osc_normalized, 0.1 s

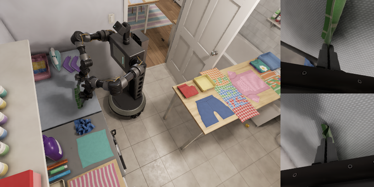R 579 -45 925, 44 -11 -89, -86 23 -45, 2. L 633 162 925, 44 -12 -89, -86 22 -45, 2. Base. Camera 758 1024 2238, -40 -40 -83, -80 59 9

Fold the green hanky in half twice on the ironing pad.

[-0.043, 0.010, -0.036, -0.014, -0.048, 0.000, 0.94, -0.042, 0.010, -0.036, -0.007, -0.048, 0.000, 0.94, 0.000, 0.000, 0.000]
